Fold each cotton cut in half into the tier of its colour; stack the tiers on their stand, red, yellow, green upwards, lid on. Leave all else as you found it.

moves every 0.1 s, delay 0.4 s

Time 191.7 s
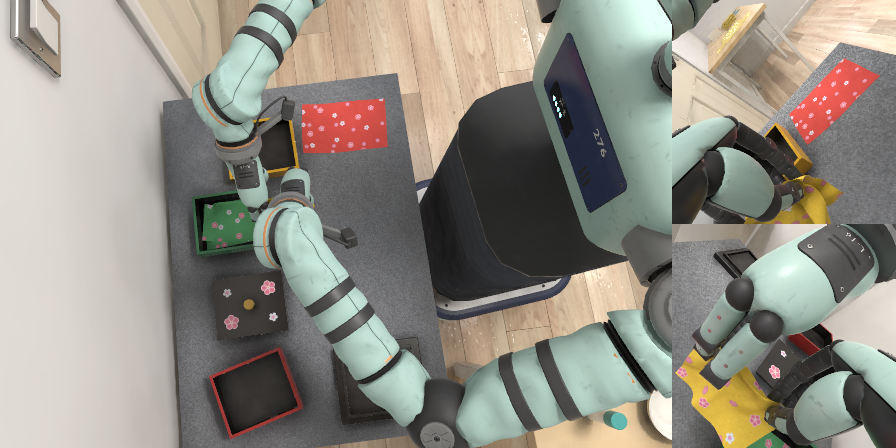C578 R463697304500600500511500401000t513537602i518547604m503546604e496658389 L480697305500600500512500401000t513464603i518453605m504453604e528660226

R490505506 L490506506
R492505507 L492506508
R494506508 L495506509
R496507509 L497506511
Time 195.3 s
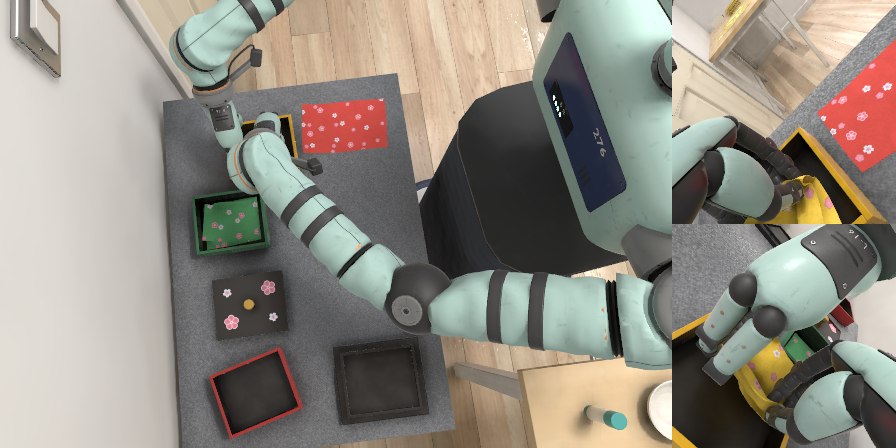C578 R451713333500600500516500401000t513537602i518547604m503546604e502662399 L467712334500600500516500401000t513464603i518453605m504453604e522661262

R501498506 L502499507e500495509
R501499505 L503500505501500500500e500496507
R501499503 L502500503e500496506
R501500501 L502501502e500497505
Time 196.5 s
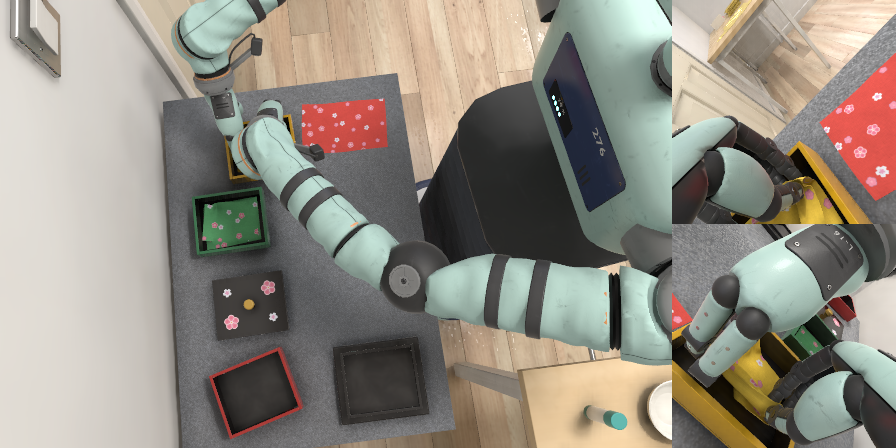C578 R450715339500600500516500401000t513537602i518547604m503546604e504663401 L468715341500600501516501401000t512464603i518453605m504453604e521656268

hold
hold
Rt501506498i499494498 L502498498t501493498
Rt501500500i499498500m500502501 Lt501499500i500502499m500499500
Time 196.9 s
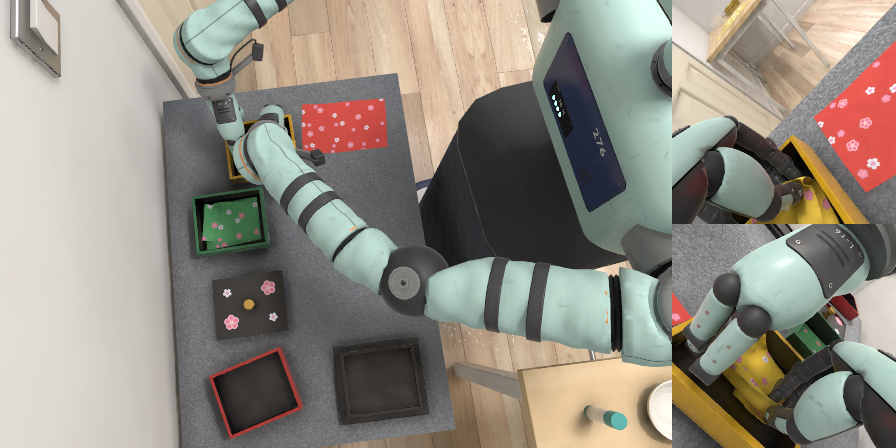C578 R450717337500600500516500401000t513537602i518547604m503546604e504664400 L468717339500600501516501401000t512464603i518453605m504453604e520656266

Rt500494502i499502501m500504502 L502498498t500506501i500498500m500497501
Rt500492502i500503501 L503498498t500508502i500497501m500497501
R502498499t500491502i500504501m500503501 Lt500509502i500496501
Rt500495501 Lt500505501
R501496499i500501500 L501495500i500499500
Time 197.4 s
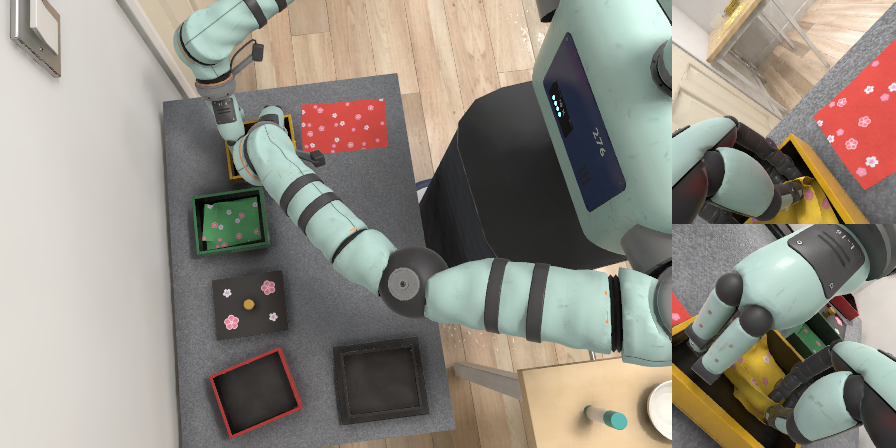C578 R450717337500600500516500401000t513537603i518547605m503546604e504664400 L468717339500600501516501401000t512464603i518453605m504453604e520656266

R501494499 L501491501
R501490499 L502485500e496490497
R501487499 L502481497t500501500i500499500m500498500
R502485499 L503480493500499500500
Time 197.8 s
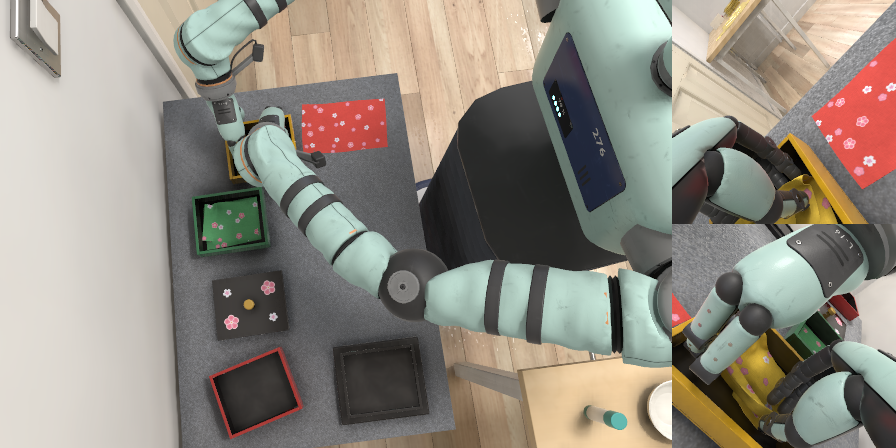C578 R450716337500600500516500401010t513528605i518551606m503550606e504664400 L468717339500600501516501401010t512472605i518449605m504450605e520656265

R502485500t500498500i500502500m500502500 L505481490t500502500i500498500m500498500
R502486501t500497500i500504500m500504500 L506481487
R503488502t500498500i500502500m500502500 L508482483t500502500i500498500m500498500
R505489505t500494500i500506500m500506500 L510484479500499500500i500498500
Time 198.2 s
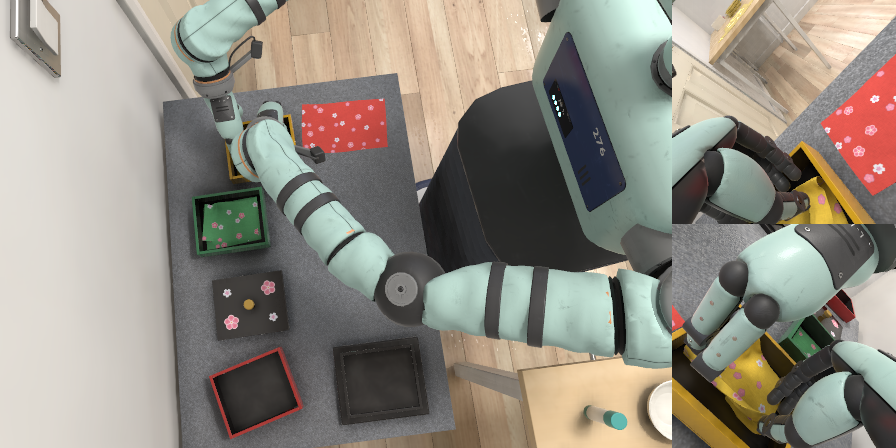C578 R450713337500600500516500401010t513528605i518550605m503551606e503662401 L468712339500600501516501401010t512472604i518449605m504449605e518652263

R507489507t500498500i500502500m500501500 L511486476t500502500i500497500m500497500
R508490509t500493500i500507500m500506500 L512486473i500498500
R509490510t500499500i500501500m500501500 L512487471t501503500i500498500m500498500
R510490512t500494500i500506500m500506500 L512488470500499499500m500498500
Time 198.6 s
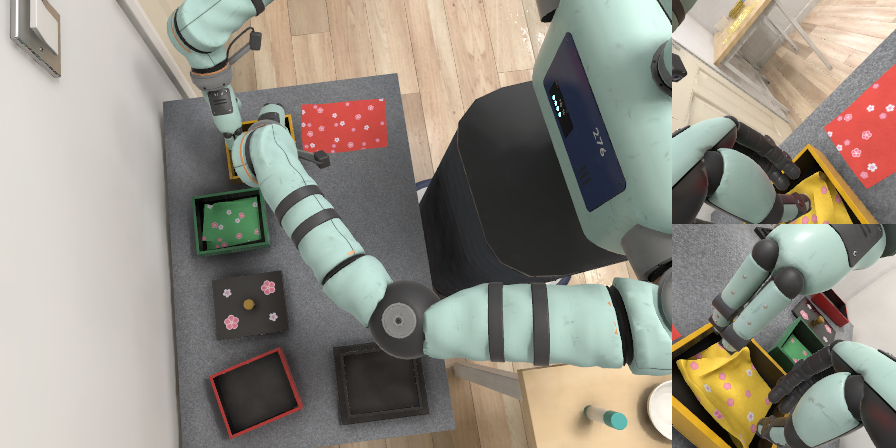C578 R451708338500600500515500401015t513526605i518553605m503553606e503660403 L470704333500600501517501401014t512474604i518447605m504447605e517649253

R512492513t500499500i500501500m500501500 L512489470t500503500i500498500m500498500
R512494513t500494500i500506500m500506500 L511491469t500502500i500498500e508493471
R511496512t500499500i500501500m500501500 L510493469t500502500i500497500m500498500
R508497509t500494500i500506500m500506500 L508495471t500502500m500498500
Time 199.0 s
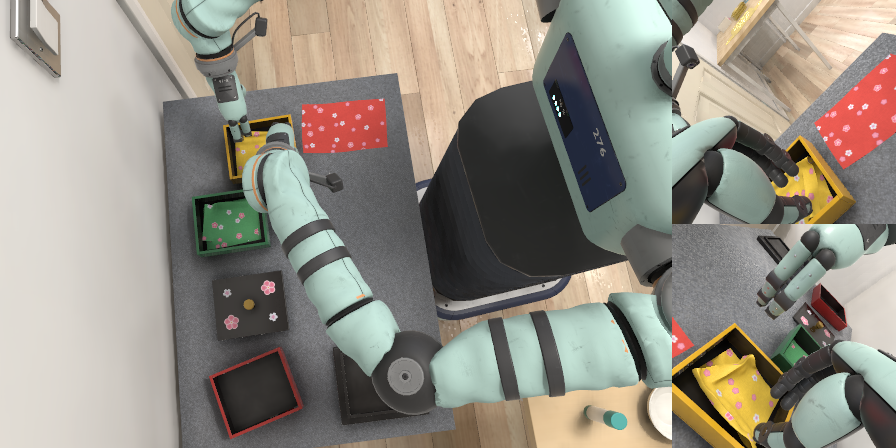C578 R454704342500600500515500401025t513521605i518558605m503558606e505657409 L475698322499600501518501402019t512476605i518445605m503445605e518646238

R505498505t500494500i500505500m500506500 L506497472500499499500t500502500i500498500m500497500
R502498502 L504498473t500505500i500496500m500495500
L502498473500499500500t500503500i500498500m500498500
L502499474500498500500t500507500i500493500m500494500
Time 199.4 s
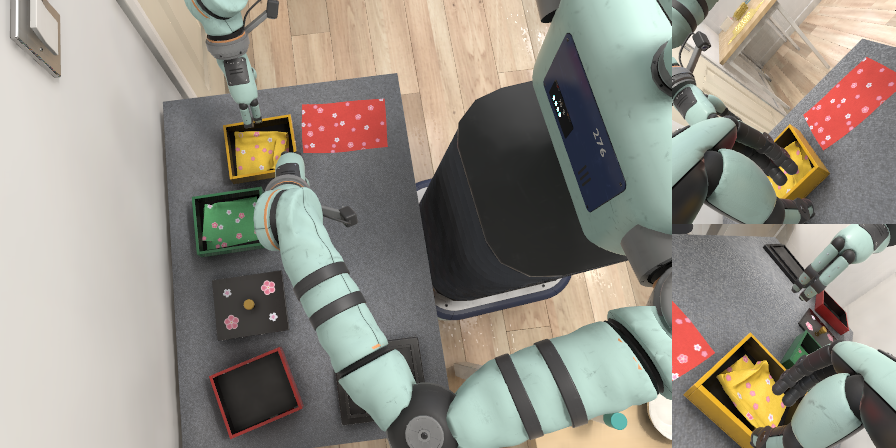C578 R458702348500600500515500401032t513517605i518562606m503562606e509656415 L479695309499600501519501402024t513479604i518442605m503443605e521643224

L502499474t500502500i500498500m500498500
L500498473499498500500t500507500i500493500m500493500
L499498472t500502500i500499500m500498500
L498499472500498500500t500507500i500493500m500494500
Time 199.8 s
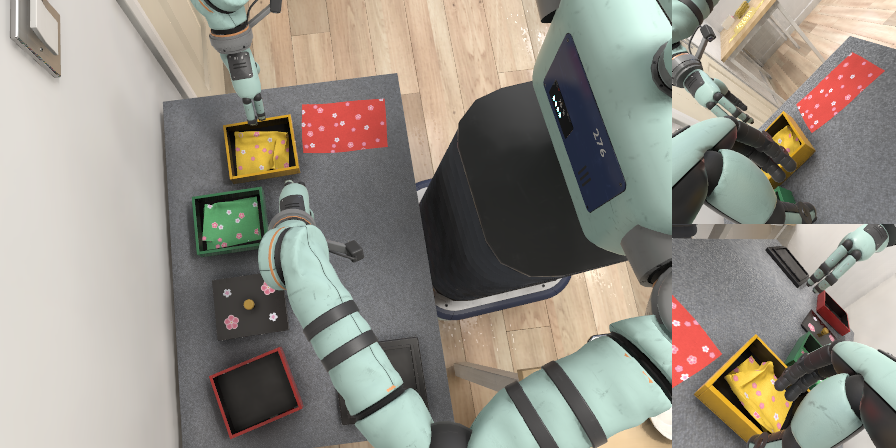C578 R459701349500600500515500401043t512512605i518567606m503568606e510655417 L480694295500600501521501402032t513483604i518439605m503438605e528642212

L497499472t500502500i500498500m500499500
L496499472500499500500t500507500i500493500m500494500
L496499473500498500500t500502500i500499500m500498500
L496499475t500507500i500494500m500493500
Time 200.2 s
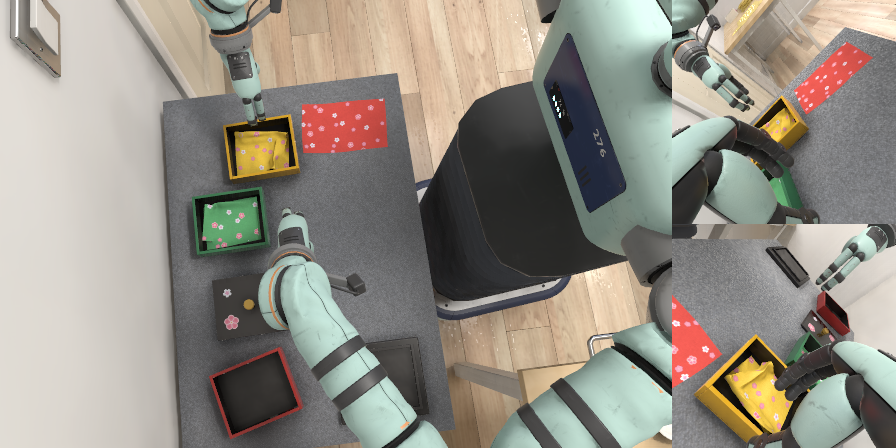C578 R459701349500600500516500401043t512511605i518567606m503568606e510655417 L480694283499600501523501403042t512488605i518434605m503433605e533642205

L496499478500499500500t500502500i500498500m500498500
L497499485t500507500i500493500m500493500
L499498492t500507500i500493500m500493500
L500498496499499500500
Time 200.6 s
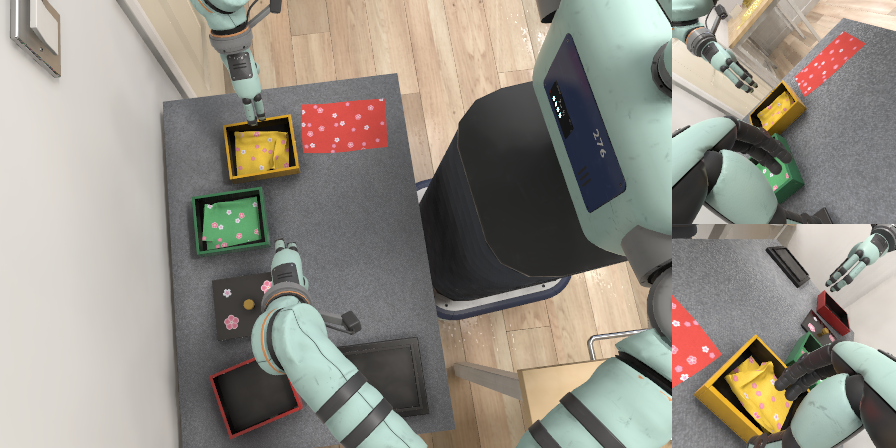C578 R459701349500600500516500401043t512511605i518567606m503568606e510655417 L478694272500600501526501403051t512493605i518428605m503429605e537642202

hold
hold
hold
hold
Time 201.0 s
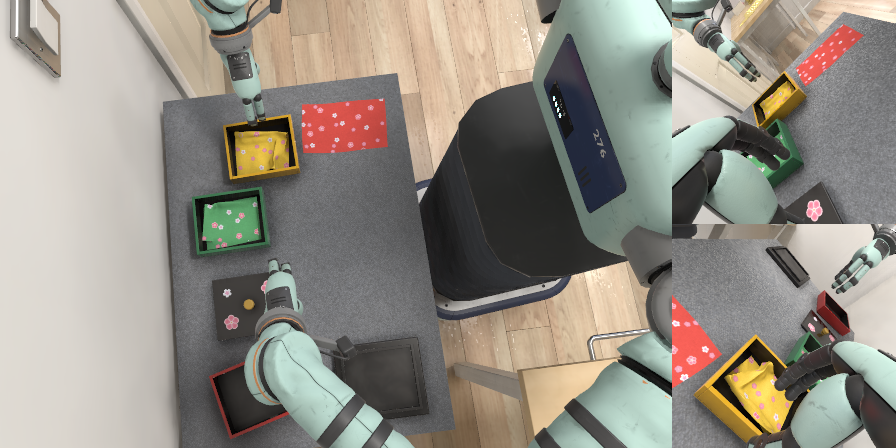C578 R459701349500600500516500401043t512511605i518567606m503568606e510655417 L476694265500600501527501404064t512499605i518422606m503423605e539642199

hold
L501499500
hold
L501499501
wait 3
Lt501501500i500498499
Lt501508499i500490497m500495499
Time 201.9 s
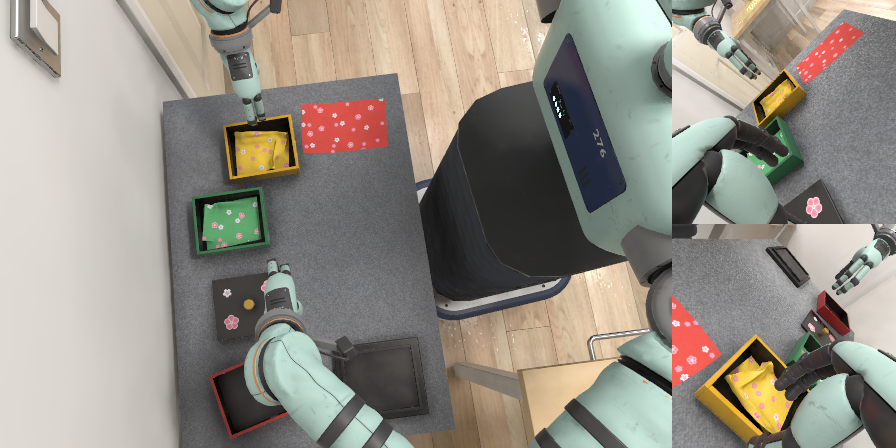C578 R459701349500600500516500401043t512511605i518567606m503568606e510655417 L476694265500600500527500404070t512502605i518419606m503419605e539642200

Lt500517494i500481492m500486495
Lt500524488i500475487m500476490
Lt499521486m500476488
Lt498513490i500487491
Lt498506494m500491494
Lt500503497
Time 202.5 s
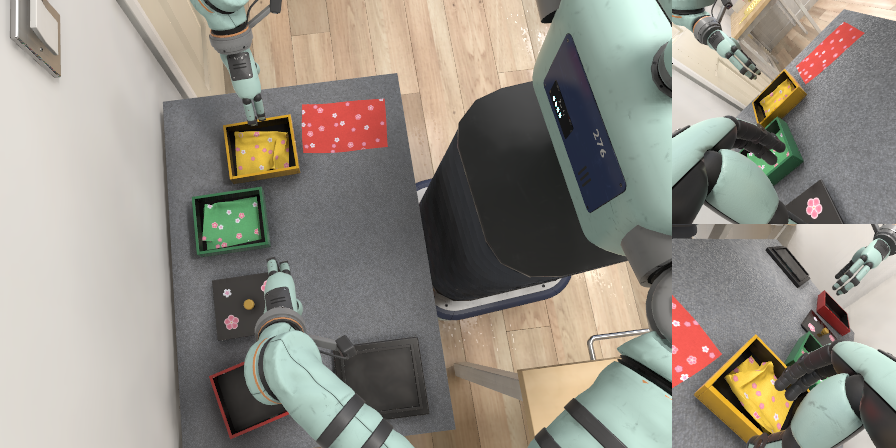C578 R459701349500600500516500401043t512511605i518567606m503568606e510655417 L476694265500600500527500404081t513510603i518411603m503414604e539642200

Lt502501498
R502498500500499500500 L500498498t502501499
R504498501500497500500 L499498496
R506499504500495500500 L497499493
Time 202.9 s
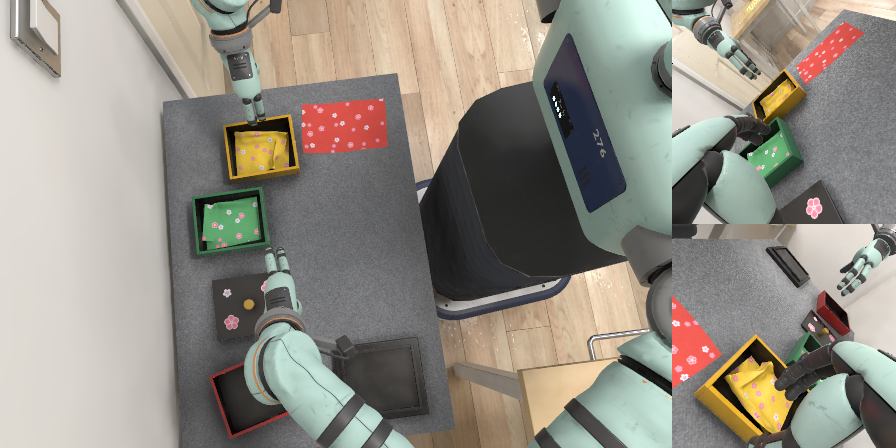C578 R459701349500600500516500401043t512511605i518567606m503568606e510655417 L476694265500600500527500404081t511530590i518390590m503390592e539642200

R509499507500492500500 L494500489500499500500
R512499509500489500500m500499500 L491500486
R514499510500487500500 L491501483500499500500
R515499509500485500500 L491502482500498500500
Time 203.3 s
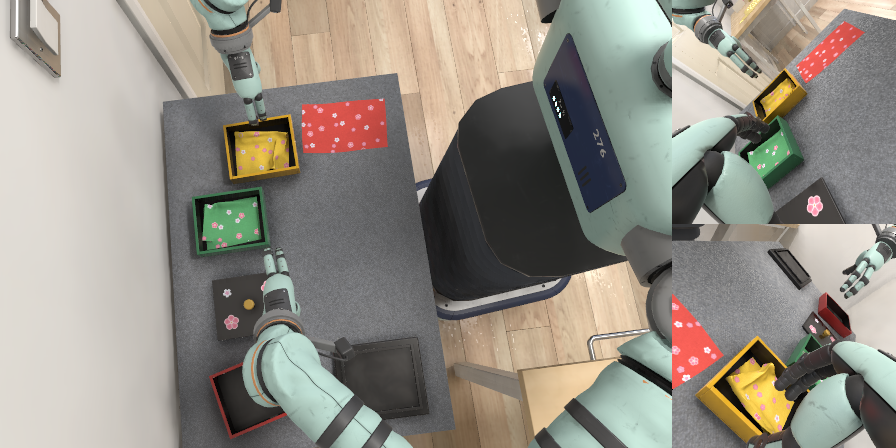C578 R460701349500600500518500402043t512511605i518567606m503568606e510655417 L475694264500600500527500404081t513531589i518390590m503389591e539641200

R515499508500485500500 L491502482
R515499508500486500500t500501500 L491502483500499500500
R515500508500486500500 L492502484500498500500
R515501507500485499500i500499500 L493503483
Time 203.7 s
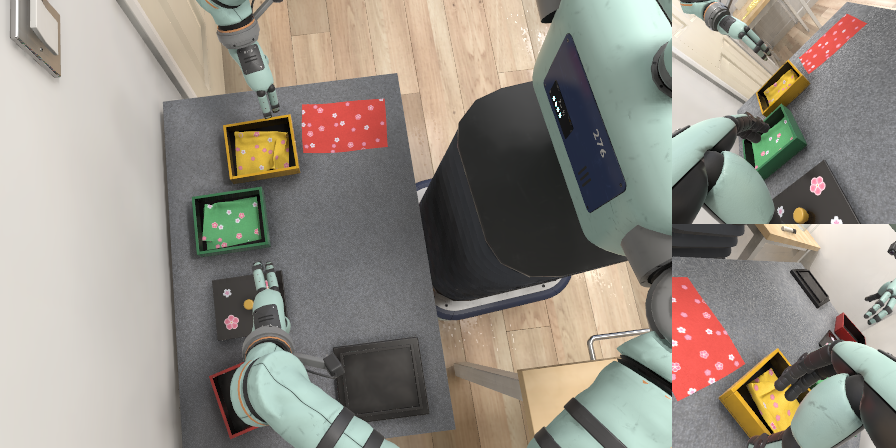C578 R465702353500600500533500406043t512511605i518567606m503567606e512654419 L471695258500600501529501404081t513531589i518390590m503389591e539642200

R515500506500485499500 L494504483499498501500e498500502
R514499505500485500500 L494505483
R513500505501486500500 L494504483500498500500
R513501504501486500500 L495505484
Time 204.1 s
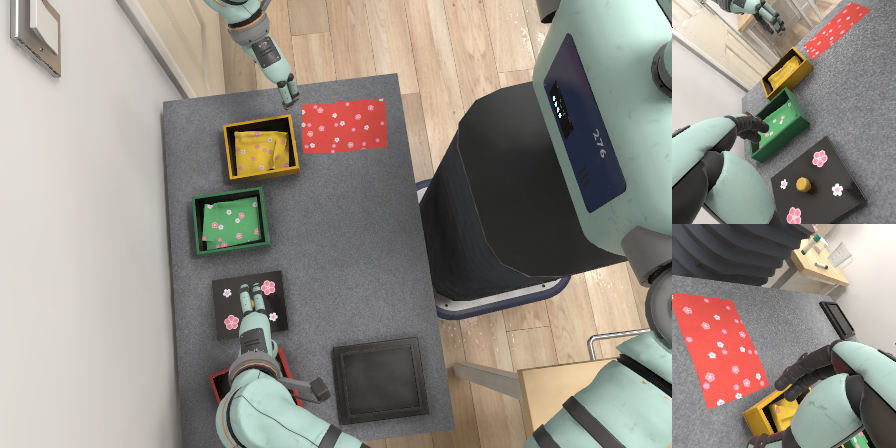C578 R472702357500600499556500417043t512511605i518567606m503567606e513654420 L466697250501600501531501405081t513531589i518390590m503389591e539644201

R512501503500485500500 L496507485500499501500
R512501503500485500500t500501500m500499500 L496508486500498501500
R512502503500486500500 L497506486
R512502502500486499500 L498505486499499500500
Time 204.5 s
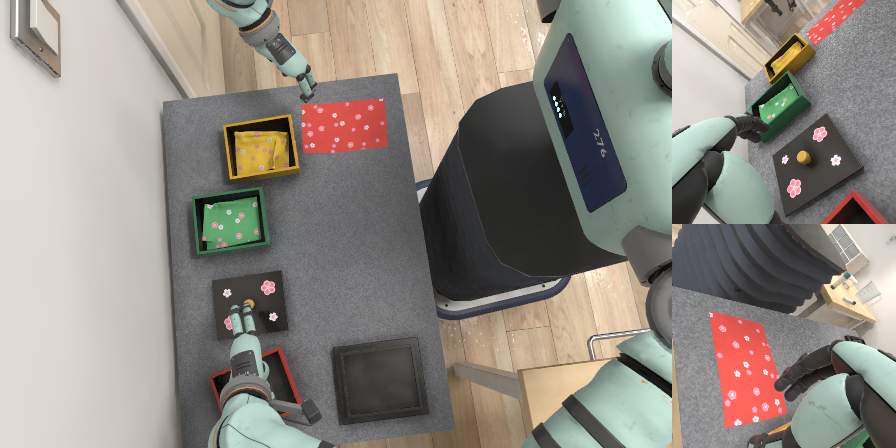C578 R477703359500600500571500430042t512512605i518566606m503567606e513653421 L464699243501600501533501406081t513531589i518390590m503389591e538644201

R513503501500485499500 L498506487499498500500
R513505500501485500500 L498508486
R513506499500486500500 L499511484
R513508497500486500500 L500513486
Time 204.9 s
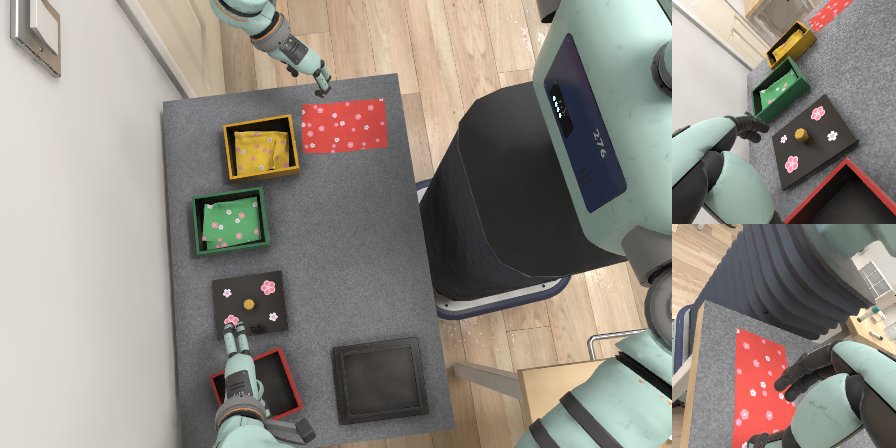C578 R482704361500600499585500448042t513512605i518566606m503566606e513653420 L461703237500600501535501406081t513531589i518390590m503389591e538646202

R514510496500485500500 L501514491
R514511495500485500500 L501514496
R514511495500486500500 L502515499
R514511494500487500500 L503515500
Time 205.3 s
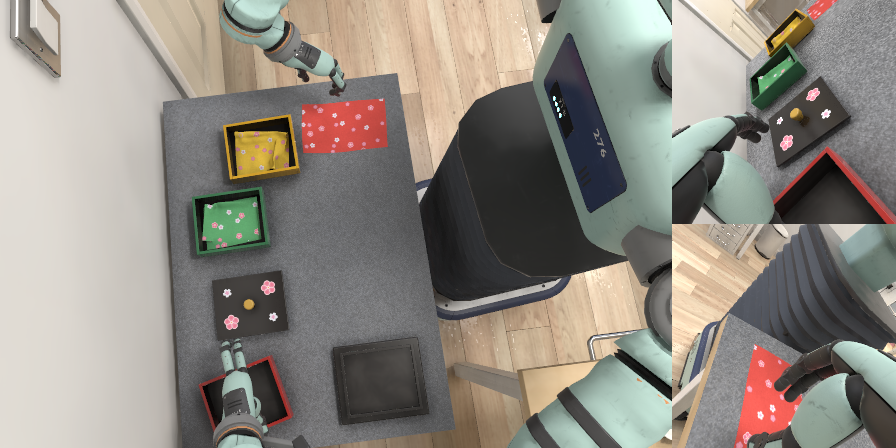C578 R487707360500600499595500469041t513512605i518566606m503566606e512654419 L460707230500600501537501407081t513531589i518390590m503389591e537648204

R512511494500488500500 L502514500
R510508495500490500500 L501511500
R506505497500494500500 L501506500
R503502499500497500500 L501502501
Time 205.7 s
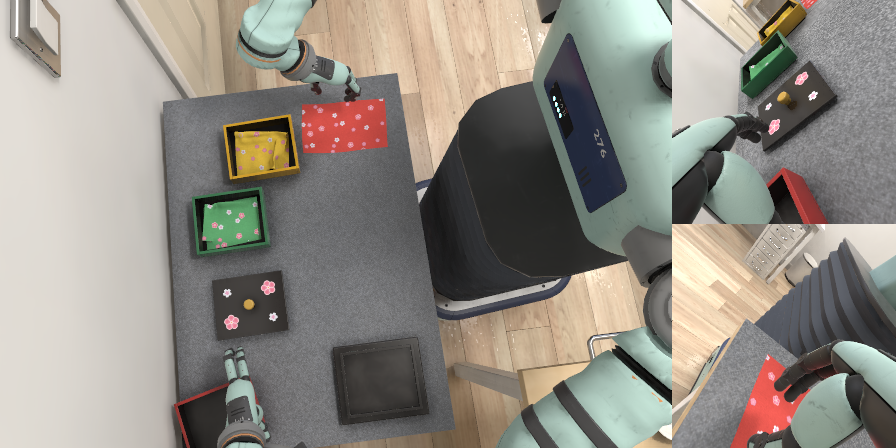C578 R493712358501600499600499491041t513512605i518566606m503566606e511658416 L460715227500600501537501407081t513531589i518390590m503389591e536652207

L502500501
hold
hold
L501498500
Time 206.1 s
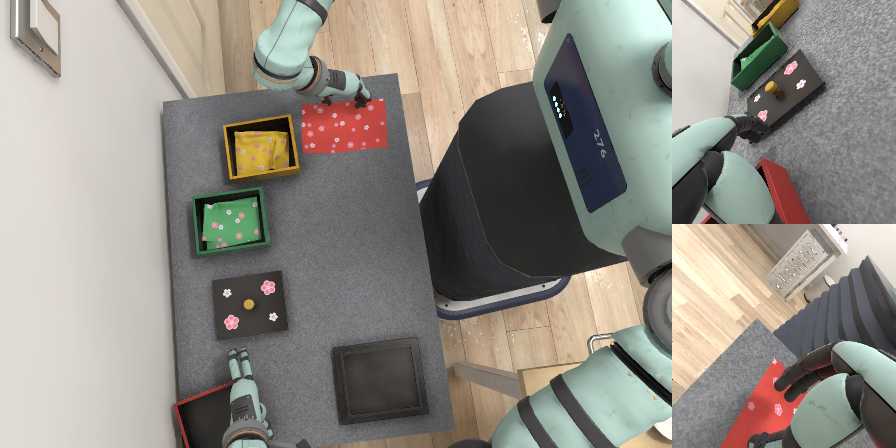C578 R497716356501600500600499506041t513512605i518566606m503566606e510661413 L460720227500600501537501407081t513532589i518390590m503389591e535655209

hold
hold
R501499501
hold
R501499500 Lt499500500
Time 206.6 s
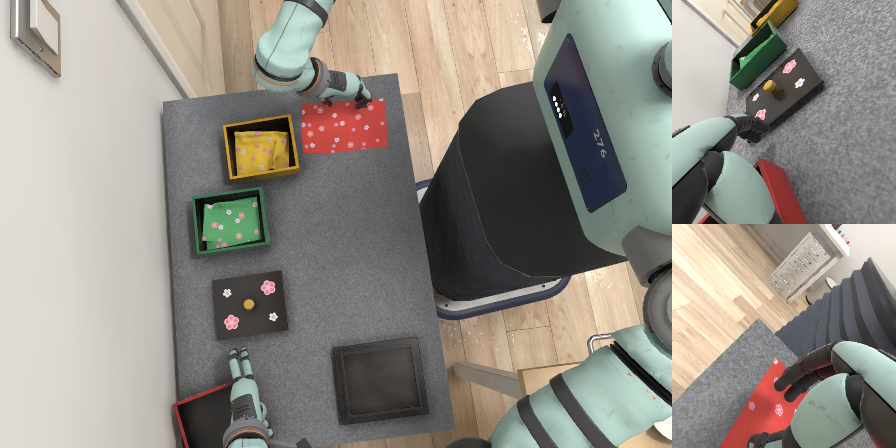C578 R497717356501600500600499507041t513512605i518566606m503566606e510661413 L460721227500600501537500407081t513532589i518390590m503389591e535655209

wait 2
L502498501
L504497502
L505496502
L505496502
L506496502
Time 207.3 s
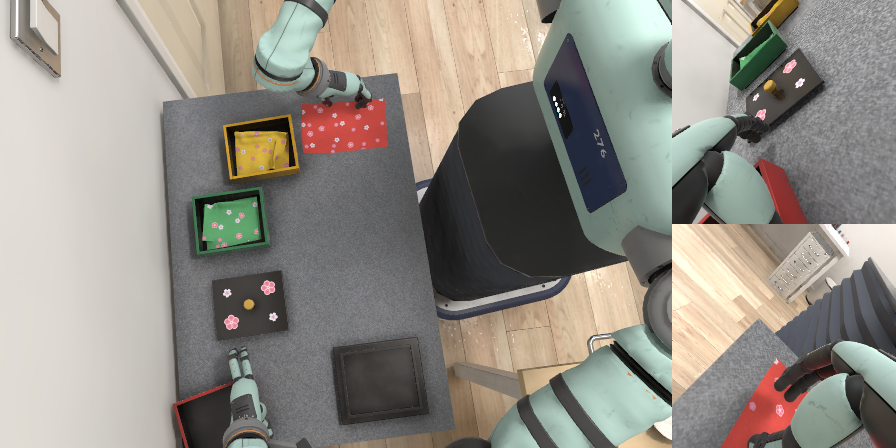C578 R497717356501600500600499507041t513512605i518566606m503566606e510661413 L460721227500600501537500407081t513532589i518390590m503389591e535655209

L506496502t500499501i500502501m500501501
L505495502500499500500t500498502i499503502
L505494501500498500500t500496503i499505503m500503501e503495494
L505493500501497500500t500499500i499500500m500501500
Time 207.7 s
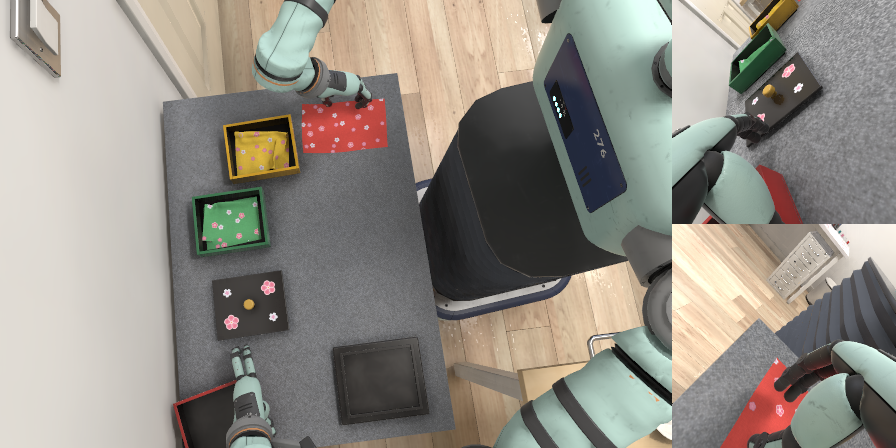C578 R497717356501600500600499507041t513512605i518566606m503566606e510661413 L461720228500600500537500407081t513532589i518390590m503389591e537655207

L504493499501496500500t500498502i500502502m500503503
L503493499500496500500t500500501i501500500m501500500
L502493499500495500500t500497503i500503502m500502501
L502493499500494500500t500498501i500501500m500501500
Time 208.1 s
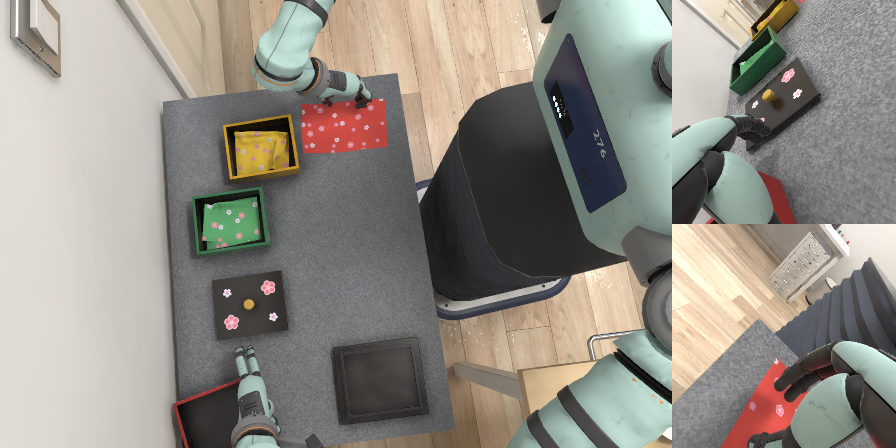C578 R497717356501600500600499507041t513512605i518566606m503566606e510661413 L463718228500600500539500408081t513529591i517393592m503391592e539654204

L502493498500494500500t500498501i500503502m500502501
L502493499500495500500t501500500i500501501
L502493499500495500500t500497503i500503503m500504504
L502493498501495500500i500503503
